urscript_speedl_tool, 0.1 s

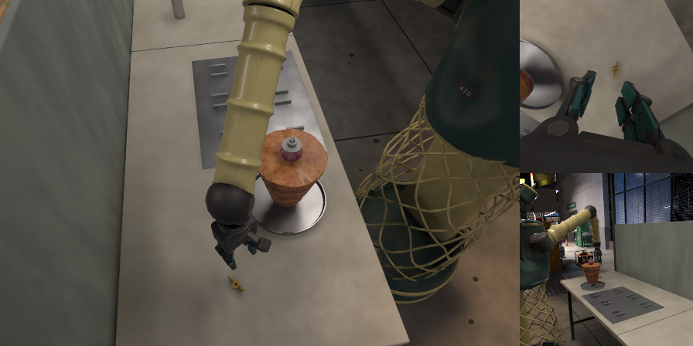R -52 786 332, 1 100 0, -78 1 -63, 46. Base. Camera 966, 0 82 58, 100 0 0

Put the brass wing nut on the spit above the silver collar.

speedl(in_tool([0.018, 0.072, 0.227, 0.00, 0.02, -0.08]), a=5)
rq_move(150)
set_base([0.000, 0.000, 0.00])
